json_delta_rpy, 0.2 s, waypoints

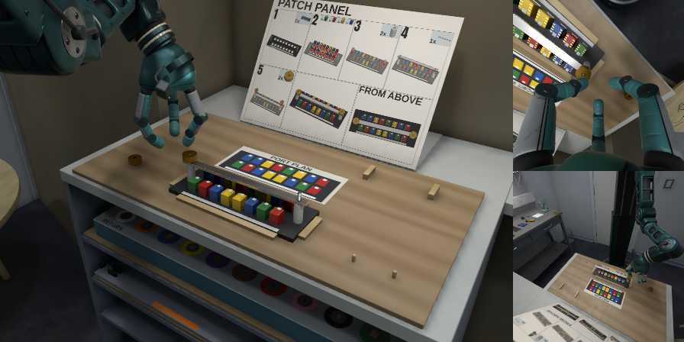R 544 -66 100, 0 0 -100, 31 95 0, 38, tips 0 -27 152, 24 14 153, -23 14 152. Base. Camera -178 -289 464, 86 9 -51, 10 -99 0

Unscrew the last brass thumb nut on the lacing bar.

{"arm": {"position": {"x": -7.9, "y": -17.9, "z": -3.7}, "rotation": {"roll": 0.0, "pitch": 0.0, "yaw": -8.8}, "thumb": {"thumb_x": 0.0, "thumb_y": -0.2, "thumb_z": 0.0}, "index": {"index_x": 0.5, "index_y": 0.4, "index_z": 0.2}, "middle": {"middle_x": -0.4, "middle_y": 0.2, "middle_z": 0.7}}}
